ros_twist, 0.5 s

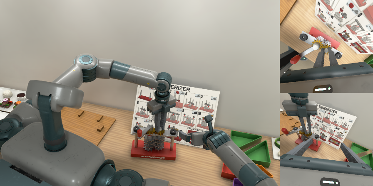R 608 -273 228, 65 53 -54, 63 -78 0, 128. L 625 -91 161, 0 0 -100, 89 -46 0, 18. Base. Camera -460 -565 1169, 73 39 -57, 49 -87 2

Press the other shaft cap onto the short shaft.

right_twist: {linear: {x: -0.001, y: 0.000, z: 0.001}, angular: {x: 0.00, y: 0.00, z: 0.00}}
right_gripper: {position: 0.128}
left_twist: {linear: {x: 0.002, y: 0.000, z: -0.018}, angular: {x: 0.00, y: 0.00, z: 0.00}}
left_gripper: {position: 0.000}
cmd_vel: {linear: {x: 0.000, y: 0.000}, angular: {z: 0.000}}
